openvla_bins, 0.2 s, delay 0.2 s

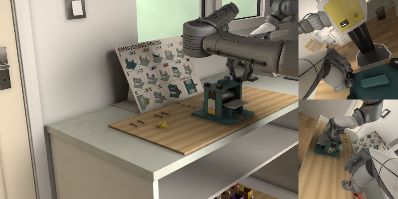R 470 -179 1665, 3 96 29, -97 10 -22, 29, tips 15 28 134, 25 73 135, 7 73 135, -11 43 71. L 350 -85 1514, 4 96 29, -87 -11 47, 15, tips 16 -35 134, 26 -65 135, 7 -67 135, -11 -46 60. Base. Camera 1281, -3 -96 -29

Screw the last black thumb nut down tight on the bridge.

128 128 128 128 128 128 72 128 128 128 128 128 128 128 128 128 128 128 128 128 128 128 129 152 136 1 128 127 127 128 128 128 128 128 128 128 128 128 128 128 128
